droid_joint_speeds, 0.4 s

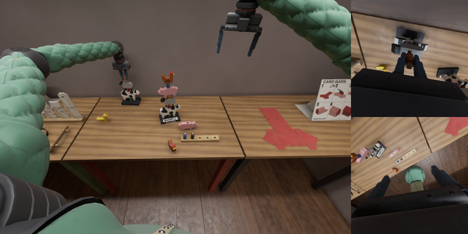R joints 91 26 -66 97 -86 114 -108, 762 -28 545, 0 0 -100, 0 -100 0, 110. L joints 94 54 -108 58 100 -79 17, 922 672 233, -1 0 -100, 24 -97 0, 21. Torso joints 756. Base. Camera 145 29 738, 68 21 -70, 30 -96 0

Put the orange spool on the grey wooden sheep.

[0.00, 0.00, 0.00, 0.00, 0.00, 0.00, 0.00, 0.00, -0.03, 0.00, 0.01, -0.01, 0.00, 0.02, -0.01, 1.00, 0.000, 0.000, 0.000, 0.000]
